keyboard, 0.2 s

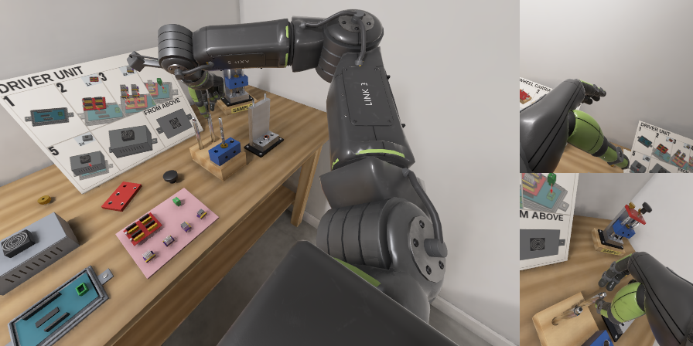R -151 283 535, 1 99 12, 7 -12 99, 19, tips 15 31 124, 23 64 125, 6 66 125, -10 40 65, -21 39 59. L -412 -25 14, -9 41 91, 93 37 -8, 96, tips 15 12 123, 21 -106 124, 4 -106 125, -13 -107 122, -28 -104 102. Base. Head -50 45. Camera 441, 0 71 71, 100 0 0

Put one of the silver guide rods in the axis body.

R> f11 x1 thumb 0 0 1 index -1 0 0 middle 0 -2 0
